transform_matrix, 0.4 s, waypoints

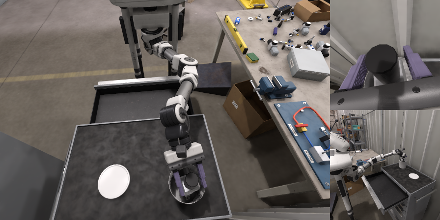R 1073 82 305, 84 18 -51, 22 -98 1, 61. Camera 1127 2 819, -55 4 -83, 9 100 -2
matrix: 0.496 0.216 0.841 1.073 0.114 -0.976 0.184 0.082 0.861 0.005 -0.509 0.305; gripper: 0.061

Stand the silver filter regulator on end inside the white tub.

matrix: 0.497 0.216 0.840 1.071 0.114 -0.976 0.183 0.081 0.860 0.005 -0.510 0.306; gripper: 0.075
